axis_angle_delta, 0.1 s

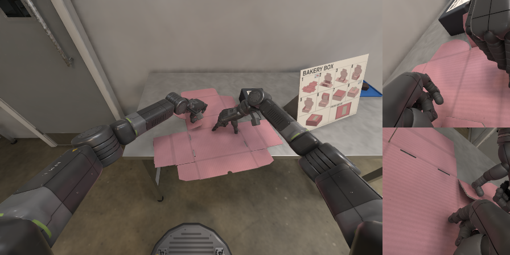R 558 -164 813, 1 0 -100, 14 99 0, 67, tips 16 -9 124, 15 101 125, 6 44 74, -10 40 66, -21 39 60. L 639 -43 825, 13 -12 -98, -75 64 -18, 25, tips 16 -19 106, 16 -75 107, 6 -43 74, -10 -40 66, -21 -39 60. Base. Head 0 48. Camera 82 -2 1397, 65 0 -76, 0 -100 0

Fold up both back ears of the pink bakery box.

right position: -0.1 -0.1 -1.3; rotation: 0.11 0.99 -0.07 0.3; gripper: 5.2; thumb: -0.4 0.6 0.1; index: 0.0 0.5 -0.2; middle: 0.0 0.0 0.0; ring: 0.0 0.1 0.0; little: 0.1 0.0 0.0
left position: -0.6 2.2 2.9; rotation: -0.17 -0.26 -0.95 5.8; gripper: 2.6; thumb: 0.0 0.0 0.0; index: 0.0 0.0 0.0; middle: 0.0 0.0 0.0; ring: 0.0 0.1 0.0; little: 0.0 0.0 0.0
base: 0.0 0.0 0.0
head: -0.1 -0.1
